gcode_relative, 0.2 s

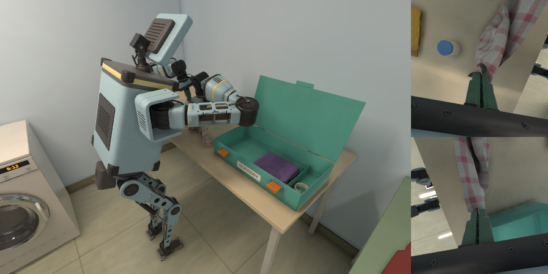R 362 -105 1034, 19 16 -97, 98 -3 19, 2. L 414 123 1038, 19 -16 -97, -98 -8 -18, 2. Base. Camera -261 -943 1547, 50 67 -55, 79 -61 -2

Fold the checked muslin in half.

T1 G91 G1 X2.8 Y0.6 Z28.4 A1.9 B-3.6 C-0.8 S0.5
T2 G91 G1 X-5.9 Y11.4 Z27.7 A-1.3 B-4.6 C-1.0 S0.0
